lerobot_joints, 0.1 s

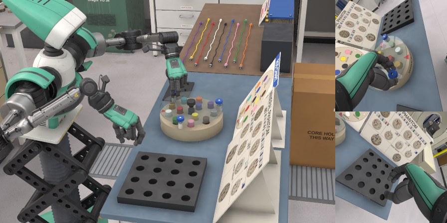R joints 103 92 -69 126 84 -80 33, 432 -342 181, 0 0 -100, 100 1 0, 31, tips 15 24 124, 23 70 125, 6 70 125, -10 40 66, -22 39 59. L joints 75 56 -54 111 92 -75 -15, 480 135 97, 0 1 -100, -43 90 1, 21, tips 16 -28 125, 24 -65 126, 6 -65 126, -10 -42 60, -22 -40 55. Torso joints 231. Base. Camera 849 -1539 1039, -20 83 -52, 98 20 -5
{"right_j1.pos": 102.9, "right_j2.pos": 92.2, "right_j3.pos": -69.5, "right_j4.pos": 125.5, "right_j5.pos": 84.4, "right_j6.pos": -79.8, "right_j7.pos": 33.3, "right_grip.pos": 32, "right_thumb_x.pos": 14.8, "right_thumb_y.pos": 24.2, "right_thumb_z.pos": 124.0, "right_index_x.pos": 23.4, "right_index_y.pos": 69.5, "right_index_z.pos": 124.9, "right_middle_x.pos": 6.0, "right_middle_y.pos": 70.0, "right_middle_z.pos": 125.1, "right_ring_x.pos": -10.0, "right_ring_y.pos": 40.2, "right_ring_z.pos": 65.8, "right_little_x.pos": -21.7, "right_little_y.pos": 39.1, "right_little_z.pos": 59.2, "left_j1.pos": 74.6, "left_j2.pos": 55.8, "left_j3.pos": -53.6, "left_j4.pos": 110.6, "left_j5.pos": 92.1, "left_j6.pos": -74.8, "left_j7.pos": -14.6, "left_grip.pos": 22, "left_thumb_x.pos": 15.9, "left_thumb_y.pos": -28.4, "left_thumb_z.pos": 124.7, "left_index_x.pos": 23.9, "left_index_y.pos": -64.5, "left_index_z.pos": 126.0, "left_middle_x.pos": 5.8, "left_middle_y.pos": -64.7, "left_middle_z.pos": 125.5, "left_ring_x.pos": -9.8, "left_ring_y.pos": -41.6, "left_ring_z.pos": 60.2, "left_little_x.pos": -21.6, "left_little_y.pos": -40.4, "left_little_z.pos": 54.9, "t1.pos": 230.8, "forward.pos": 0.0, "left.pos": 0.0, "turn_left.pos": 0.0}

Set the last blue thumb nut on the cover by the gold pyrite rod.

{"right_j1.pos": 102.9, "right_j2.pos": 92.1, "right_j3.pos": -69.4, "right_j4.pos": 125.5, "right_j5.pos": 84.4, "right_j6.pos": -79.8, "right_j7.pos": 33.2, "right_grip.pos": 31, "right_thumb_x.pos": 15.1, "right_thumb_y.pos": 24.5, "right_thumb_z.pos": 124.1, "right_index_x.pos": 23.4, "right_index_y.pos": 69.4, "right_index_z.pos": 125.0, "right_middle_x.pos": 6.0, "right_middle_y.pos": 69.8, "right_middle_z.pos": 125.1, "right_ring_x.pos": -10.0, "right_ring_y.pos": 40.3, "right_ring_z.pos": 65.8, "right_little_x.pos": -21.5, "right_little_y.pos": 39.1, "right_little_z.pos": 59.1, "left_j1.pos": 75.4, "left_j2.pos": 48.6, "left_j3.pos": -52.6, "left_j4.pos": 98.5, "left_j5.pos": 104.2, "left_j6.pos": -85.7, "left_j7.pos": -44.8, "left_grip.pos": 7, "left_thumb_x.pos": 14.9, "left_thumb_y.pos": -32.4, "left_thumb_z.pos": 123.7, "left_index_x.pos": 23.4, "left_index_y.pos": -59.6, "left_index_z.pos": 124.9, "left_middle_x.pos": 5.8, "left_middle_y.pos": -63.5, "left_middle_z.pos": 125.0, "left_ring_x.pos": -9.8, "left_ring_y.pos": -41.9, "left_ring_z.pos": 59.7, "left_little_x.pos": -21.3, "left_little_y.pos": -40.4, "left_little_z.pos": 55.0, "t1.pos": 230.7, "forward.pos": 0.0, "left.pos": 0.1, "turn_left.pos": 0.0}
